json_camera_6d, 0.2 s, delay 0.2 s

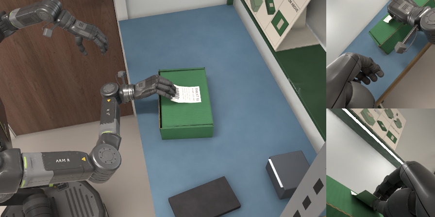R 33 -68 1251, 89 27 38, 46 -56 -69, 0, tips 16 40 124, 21 52 125, 4 52 125, -12 50 121, -28 49 109. L -268 -220 1318, 18 63 76, -97 1 23, 60, tips 15 -9 125, 21 -84 126, 4 -84 125, -13 -85 122, -27 -87 109. Base. Camera 1036, -4 -62 -78
{"right": {"position": [0.033, -0.068, 1.251], "rotation": [-0.027, -0.781, 0.624, 0.461, -0.564, -0.685], "gripper": 0.000, "thumb": [0.016, 0.040, 0.124], "index": [0.021, 0.052, 0.125], "middle": [0.004, 0.052, 0.125], "ring": [-0.012, 0.050, 0.121], "little": [-0.028, 0.049, 0.109]}, "left": {"position": [-0.268, -0.220, 1.318], "rotation": [-0.136, 0.779, -0.612, -0.974, 0.008, 0.227], "gripper": 0.060, "thumb": [0.015, -0.009, 0.125], "index": [0.021, -0.084, 0.126], "middle": [0.004, -0.084, 0.125], "ring": [-0.013, -0.085, 0.122], "little": [-0.027, -0.087, 0.109]}, "base": [0.000, 0.000, 0.000]}

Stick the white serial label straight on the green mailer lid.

{"right": {"position": [0.035, -0.068, 1.253], "rotation": [-0.032, -0.780, 0.624, 0.489, -0.557, -0.672], "gripper": 0.000, "thumb": [0.017, 0.048, 0.121], "index": [0.020, 0.047, 0.123], "middle": [0.004, 0.049, 0.124], "ring": [-0.012, 0.050, 0.121], "little": [-0.028, 0.049, 0.109]}, "left": {"position": [-0.268, -0.220, 1.318], "rotation": [-0.136, 0.780, -0.611, -0.974, 0.008, 0.227], "gripper": 0.061, "thumb": [0.015, -0.009, 0.125], "index": [0.021, -0.084, 0.126], "middle": [0.004, -0.084, 0.125], "ring": [-0.013, -0.085, 0.122], "little": [-0.027, -0.087, 0.109]}, "base": [0.000, 0.000, 0.000]}
